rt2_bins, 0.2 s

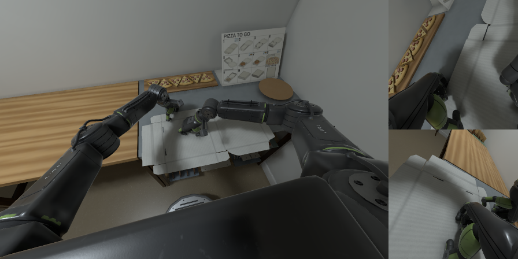R 451 -84 822, -4 -12 -99, 36 92 -12, 29, tips 16 16 107, 16 76 105, 6 44 75, -10 40 66, -22 39 60. L 591 -6 825, -21 16 -96, -77 58 26, 31, tips 16 -16 107, 16 -80 108, 6 -44 74, -10 -40 66, -21 -39 60. Base. Head -13 56. Camera 93 -17 1431, 54 -12 -83, -22 -97 0

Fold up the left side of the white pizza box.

0 128 128 125 128 128 128 176 128 128 128 128 128 128 128 128 128 128 128 128 128 128 128 127 128 131 124 122 128 174 128 128 128 128 128 128 128 128 128 128 128 128 128 128 128 128 128 128 128 128
